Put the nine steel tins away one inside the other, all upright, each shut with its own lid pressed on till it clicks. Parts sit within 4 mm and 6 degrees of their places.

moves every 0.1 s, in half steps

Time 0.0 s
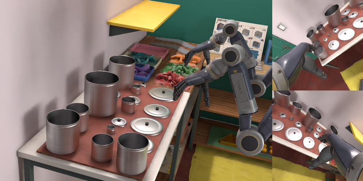C525 R587649650500600500407500537096t515488623i521606624m504606625r487607622l472604602e656659633 L566645549500600500593500463096t515512623i521394624m504394625r487393622l472396602e614661512

R503502499 L503502499
hold
Ri501500500r500489501l500498501
Ri502500500m501500500r500458494l502476507
Rm502500500r502437467l506446496
Rr503449447l507439468
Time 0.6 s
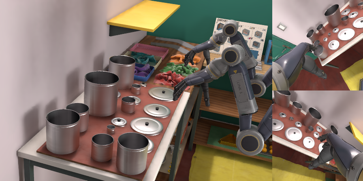C525 R587649650500600500407500537096t515488623i523605624m505606625r488563614l474577609e657659633 L566645549500600500593500463096t515512623i521394624m504394625r487393622l472396602e614661512

Ri501500500r502476456l505461455
Rl501489465
Rr500500496l500501483
Rr500500498
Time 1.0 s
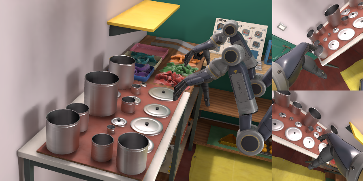C525 R587649650500600500407500537096t515488623i524605624m506606625r490539570l478539563e657659633 L566645549500600500593500463096t515512623i521394624m504394625r487393622l472396602e614661512

Rr500501496l501500497 B502499503
Rr500500498 B508497512
Rr500500498 B517493523
Rr500500499 B526490534
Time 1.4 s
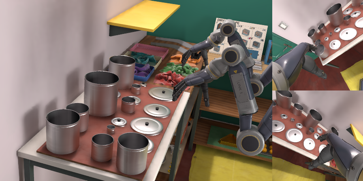C525 R582648649500600500406500534096t515488623i524605624m506606625r490540567l479539560e651659634 L564644546500600500594500466096t515512623i521394624m504394625r487393622l472396602e612661512

B533488544
R497506503 B540486554
B546484562
B550483568
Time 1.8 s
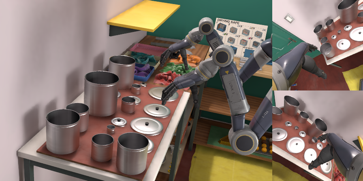C525 R554648642500600500402500518096t515488623i524605624m506606625r490540567l479539560e625659638 L552644538500600500598500481096t515512623i521394624m504394625r487393622l472396602e606661511

B553483571
B555482574
B556482575
B555482574
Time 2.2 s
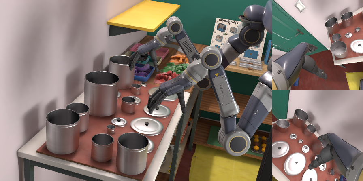C525 R517648625500600500400500496096t515488623i524605624m506606625r490540567l479539560e588659637 L539644523500600500600500504096t515512623i521394624m504394625r487393622l472396602e598661509

B552483571
B548483566
B543485559
B538487551
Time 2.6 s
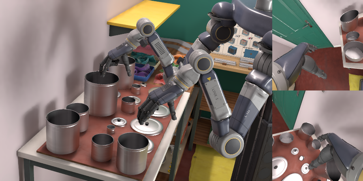C525 R488649602500600500403500476096t515488623i524605624m506606625r490540567l479539560e555659628 L530645507500600500597500524096t515512623i521394624m504394625r487393622l472396602e591661505

B531489542
L504500499 B523491531
B514494520
hold
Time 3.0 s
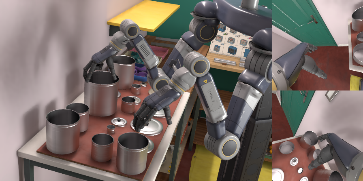C525 R475649589500600500406501466096t515488623i524605624m506606625r490540567l479539560e540659622 L526645499500600500594499533096t515512623i521394624m504394625r487393622l472396602e588661503

hold
hold
hold
hold
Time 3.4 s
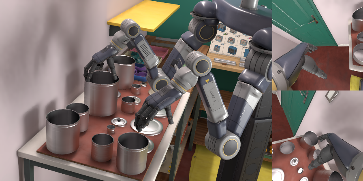C525 R477648589500600500406500466096t515488623i524605624m506606625r490540567l479539560e540659621 L528644499500600500594500534096t515512623i521394624m504394625r487393622l472396602e588661503

hold
hold
hold
hold
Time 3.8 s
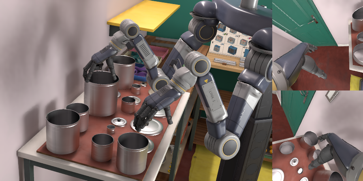C525 R476649589500600500406500466096t515488623i524605624m506606625r490540567l479539560e540659622 L527645499500600500594500533096t515512623i521394624m504394625r487393622l472396602e588661503

hold
R509502512500504500500t500501500m500499500
R516504527502508501500i500498501m501500500
R522508544502514501500t500505501i500496501m500498500r500501499l500500499
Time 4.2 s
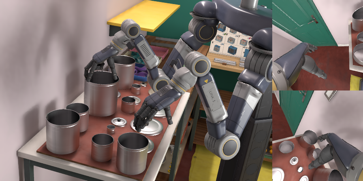C525 R477649592500600501405500469096t515489623i524605624m506606625r490540567l479539560e541660622 L527645499500600500594500533096t515512623i521394624m504394625r487393622l472396602e588661503

R529510555500518500500t500504501m500496500l500500499
R534512570500522500500t500507502i500497501m500498500
R537516579500524500500t500503501i500497500m500496500l500500501
R538516584500524500500t500504501i500498500m500499500l500500501
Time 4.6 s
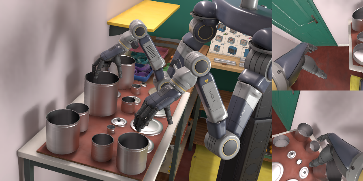C525 R484652607500600500401500485091t515495625i524600626m506603625r490541566l479539559e549665626 L527645499500600500594500533096t515512623i521394624m504394625r487393622l472396602e588661503

R540516584500524500500t500508501i500497500m500496500r500500499l500500499
R540518584502524501500t500501500i500499500m500499500r500499500l501500500
R537518586503526499500t500506501i500497501m500495501r500500499l501500499
R537520586501526498500t500498499i500498500m500497500r500500501l500500501
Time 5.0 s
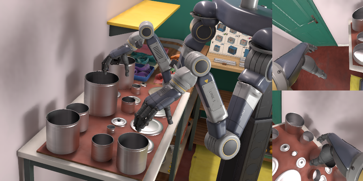C525 R491655624499600500400499501084t515499625i524598626m506600625r490540566l479539559e559669629 L527645499500600500594500533096t515512623i521394624m504394625r487393622l472396602e588661503

R537522586500524500500t500501500i500499500m500498500
R538522584500524500500t500509501i500495501m500495500r500500498l500500499
R538522584502524501500t500501499i500498499r500500501l501500500
R538522584502522501500t500499499m500495500r500500501
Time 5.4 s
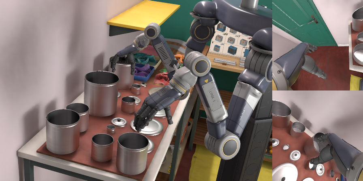C525 R499660645500600500402500522073t515505626i523593627m506594626r490540565l479539559e569671630 L527645499500600500594500533096t515512623i521394624m504394625r487393622l472396602e588661503

R538524584501522498500t500496499m500495500r500500501l500500501
R536524583501522498500t500501500i500496500
R535524585502522501500t500503499i500494500m500496499
R535524585502522501500t500502499
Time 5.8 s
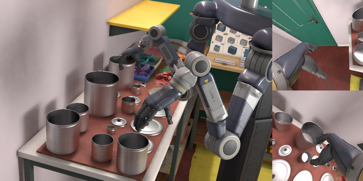C525 R507665664500600500407500538071t515503625i523590625m506589625r490540566l478539560e575672629 L527645499500600500594500533096t515512623i521394624m504394625r487393622l472396602e588661503

R536522583500524500500t500502500i500495500m500496500
R534524582500524500500t500502500i500498500m500499500
R535528585502522501500t500509500i500496500m500496500r500500498l501500499
R535528585502522501500t500503500r500499500l501500500
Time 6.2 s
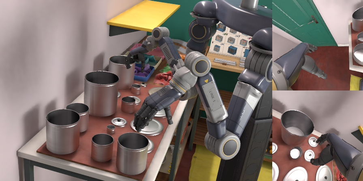C525 R514670683500600500415500553063t515507624i523586625m506586625r490540566l479539560e575672629 L527645499500600500594500533096t515512623i521394624m504394625r487393622l472396602e588661503

R538528584502522501500t500505500i500496500m500496500r500500501
R536528583502522501500t500505500i500497500r500501500l500500499
R534530582500520500500t500511500i500495500m500495500r500500497l500500498
R534532582501520498500t500501500i500499500m500499500r500501500l499500500
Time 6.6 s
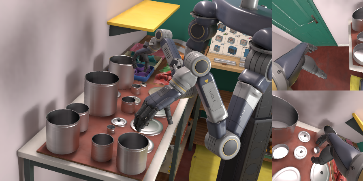C525 R521677701500600500425500566051t515514624i523581625m506581625r490540565l479539559e572671632 L527645499500600500594500533096t515512623i521394624m504394625r487393622l472396602e588661503

R534534582503520499500t500506500i500495500m500495500r500500499l500500499
R535534581502518501500t500498500i500499500m500499500r500500502l500500501
R535536581502516501500i501500500m501500500
R533540580502516501500t500499500i501500500m501500500
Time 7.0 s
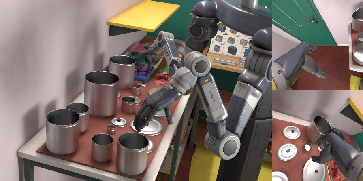C525 R529684720500600500434500576047t515516625i524578625m506578625r490540566l478539559e567670637 L527645499500600500594500533096t515512623i521394624m504394625r487393622l472396602e588661503

R529542578502516501500
R519546577502514501500t500506499i499497500m500497500r500500499
R510550578502512501500t500502500i499498500r499500500
R502554577503510499500t500504500i499498500r500500499
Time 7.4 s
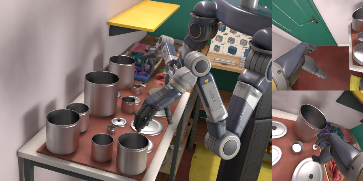C525 R533694737500600499443500582042t515519624i524577625m507576625r490540566l478539559e562667645 L527645499500600500594500533096t515512623i521394624m504394625r487393622l472396602e588661503

R497554573503510499500t500499500i501500500m499500500r500500501
R494548564502508501500t500499500i500499500m499500500
R496540554502506501500
R496532541502504501500
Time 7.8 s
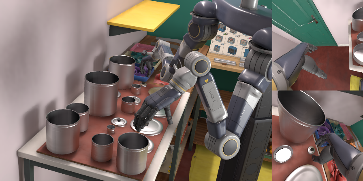C525 R532705752500600499448501585042t515518624i524576625m506576625r490540566l478539559e558663655 L527645499500600500594500533096t515512623i521394624m504394625r487393622l472396602e588661503

R496522528502504501500
R499512515
hold
hold
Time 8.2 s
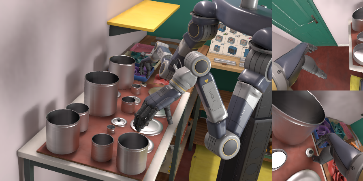C525 R531708756500600500449500586042t515518624i523575625m506576625r490540566l478539559e557661658 L527645499500600500594500533096t515512623i521394624m504394625r487393622l472396602e588661503

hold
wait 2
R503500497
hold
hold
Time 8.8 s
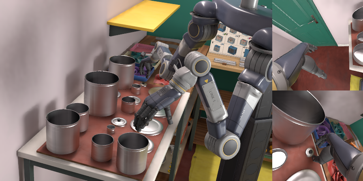C525 R531708756500600500449500586042t515518624i523575625m506576625r490540566l478539559e558661658 L527645499500600500594500533096t515512623i521394624m504394625r487393622l472396602e588661503

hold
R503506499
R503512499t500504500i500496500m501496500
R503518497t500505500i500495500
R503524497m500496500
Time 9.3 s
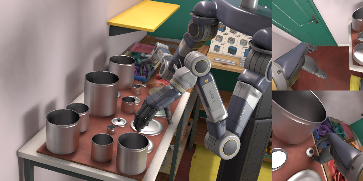C525 R531710756500600500449500586036t515521624i523572625m507573625r490540566l478539559e558661658 L527645499500600500594500533096t515512623i521394624m504394625r487393622l472396602e588661503

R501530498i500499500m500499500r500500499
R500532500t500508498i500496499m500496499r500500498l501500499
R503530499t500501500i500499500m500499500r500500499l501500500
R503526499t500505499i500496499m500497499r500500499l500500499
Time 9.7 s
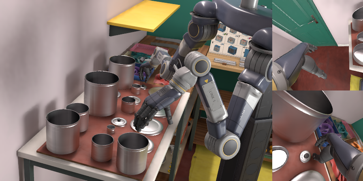C525 R531717756500600500449500586027t515527623i523569625m506570624r490540565l479539559e558662658 L527645499500600500594500533096t515512623i521394624m504394625r487393622l472396602e588661503

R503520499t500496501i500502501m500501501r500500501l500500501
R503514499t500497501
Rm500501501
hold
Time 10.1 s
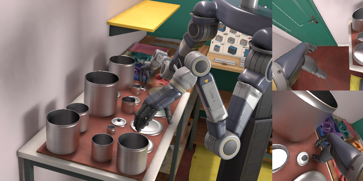C525 R531720756500600500449500586032t515523624i523570626m506571625r490540566l479539559e559662658 L527645499500600500594500533096t515512623i521394624m504394625r487393622l472396602e588661503

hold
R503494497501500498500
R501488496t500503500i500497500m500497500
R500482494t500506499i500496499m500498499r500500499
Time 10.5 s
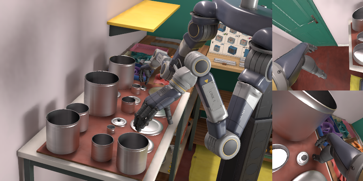C525 R531719755501600500449500586031t515524625i523570626m506570625r490540566l479539559e558662658 L527645499500600500594500533096t515512623i521394624m504394625r487393622l472396602e588661503

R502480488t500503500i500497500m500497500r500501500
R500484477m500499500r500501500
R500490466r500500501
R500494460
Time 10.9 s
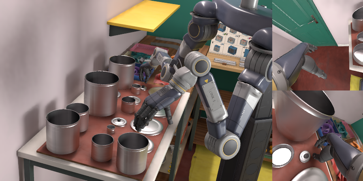C525 R531716752501600501449500586025t515527625i523567626m506568625r490541566l479539560e559664653 L527645499500600500594500533096t515512623i521394624m504394625r487393622l472396602e588661503

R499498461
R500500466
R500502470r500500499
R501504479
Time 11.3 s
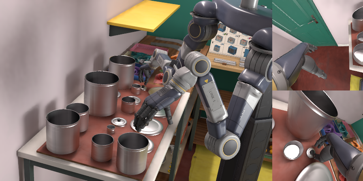C525 R530715743501600501449500586026t515526625i523567626m506568625r490540567l479539560e562667646 L527645499500600500594500533096t515512623i521394624m504394625r487393622l472396602e588661503

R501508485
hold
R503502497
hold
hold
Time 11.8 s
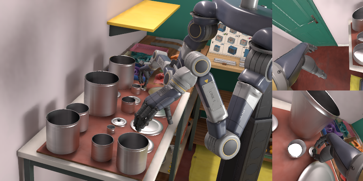C525 R530716742501600500449500586026t515526625i523567626m506568625r490540566l479539560e563668645 L527645499500600500594500533096t515512623i521394624m504394625r487393622l472396602e588661503

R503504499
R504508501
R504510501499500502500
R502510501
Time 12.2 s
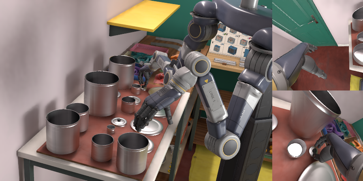C525 R530718742500600500449500586026t515526625i523567626m506568625r490540566l479539560e563667645 L527645499500600500594500533096t515512623i521394624m504394625r487393622l472396602e588661503

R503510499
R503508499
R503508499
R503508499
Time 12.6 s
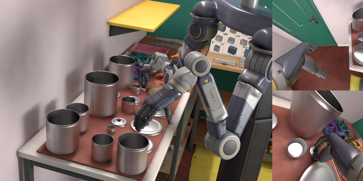C525 R530719742500600500449500586026t515526625i523567626m506568625r490540566l479539560e563667645 L527645499500600500594500533096t515512623i521394624m504394625r487393622l472396602e588661503

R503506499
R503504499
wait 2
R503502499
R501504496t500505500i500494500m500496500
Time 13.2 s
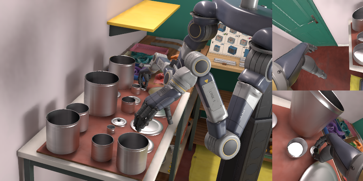C525 R530720742500600500449500586025t515526625i523567626m506568625r490540566l479539560e563667645 L527645499500600500594500533096t515512623i521394624m504394625r487393622l472396602e588661503

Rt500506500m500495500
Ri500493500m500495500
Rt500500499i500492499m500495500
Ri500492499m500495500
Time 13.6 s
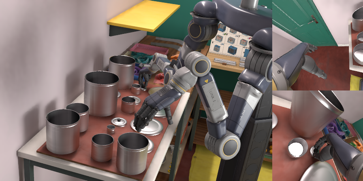C525 R530720742500600500449500586015t515530625i524559626m506561625r490540566l479539560e563667645 L527645499500600500594500533096t515512623i521394624m504394625r487393622l472396602e588661503

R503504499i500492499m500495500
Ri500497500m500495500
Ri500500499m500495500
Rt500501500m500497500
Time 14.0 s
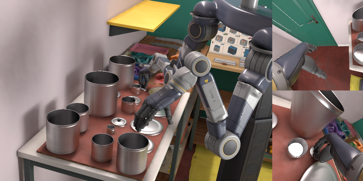C525 R530720742500600500449500586013t515527624i524556625m506556626r490540566l479539560e563667645 L527645499500600500594500533096t515512623i521394624m504394625r487393622l472396602e588661503

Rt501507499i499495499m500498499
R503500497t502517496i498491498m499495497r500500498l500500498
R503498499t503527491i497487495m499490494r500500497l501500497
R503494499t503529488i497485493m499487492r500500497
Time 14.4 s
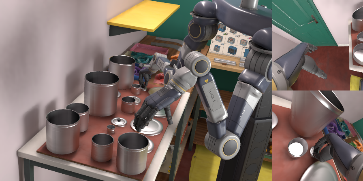C525 R530720742500600500449500586010t515530624i524555626m506556625r490540564l479539558e563667645 L527645499500600500594500533096t515512623i521394624m504394625r487393622l472396602e588661503

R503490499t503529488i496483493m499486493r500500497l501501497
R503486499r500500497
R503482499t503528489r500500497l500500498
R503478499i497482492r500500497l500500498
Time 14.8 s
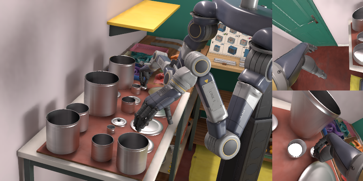C525 R530717742500600500449500586009t515531624i522555626m504555625r490540560l479540555e563667645 L527645499500600500594500533096t515512623i521394624m504394625r487393622l472396602e588661503

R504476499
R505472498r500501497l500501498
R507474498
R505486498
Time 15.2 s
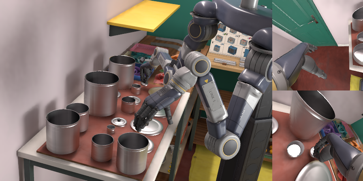C525 R531711742500600500449500586009t515531624i521555626m504554625r490541557l479540552e562667645 L527645499500600500594500533096t515512623i521394624m504394625r487393622l472396602e588661503

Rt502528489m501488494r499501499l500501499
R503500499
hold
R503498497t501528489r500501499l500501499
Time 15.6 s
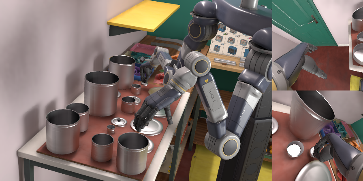C525 R531711742500600500449500586009t515531624i521555626m505555625r490542557l478541552e562667645 L527645499500600500594500533096t515512623i521394624m504394625r487393622l472396602e588661503

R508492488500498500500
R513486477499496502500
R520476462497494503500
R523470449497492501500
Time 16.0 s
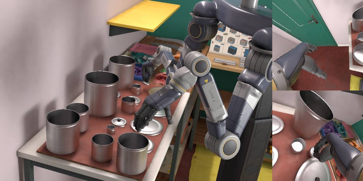C525 R533707736499600499447500584009t514531624i521555626m505555625r490542556l478542551e565669642 L527645499500600500594500533096t515512623i521394624m504394625r487393622l472396602e588661503

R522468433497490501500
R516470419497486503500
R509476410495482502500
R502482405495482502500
